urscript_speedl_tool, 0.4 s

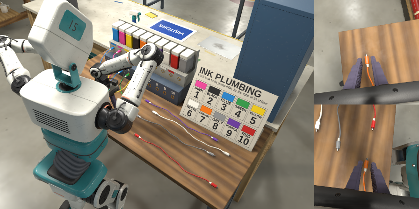R -184 1015 992, 29 93 -23, -62 0 -79, 24. L -522 1013 1261, -29 93 23, 62 0 78, 25. Base. Camera 1071, 2 69 73, 100 -3 0

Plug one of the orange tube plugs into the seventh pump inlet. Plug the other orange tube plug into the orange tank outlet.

speedl(in_tool([-0.005, -0.001, 0.012, 0.00, 0.00, 0.00]), a=5) # right
rq_move(208) # right
speedl(in_tool([-0.004, -0.001, 0.011, 0.00, 0.01, 0.00]), a=5) # left
rq_move(206) # left
set_base([0.000, 0.000, 0.000])
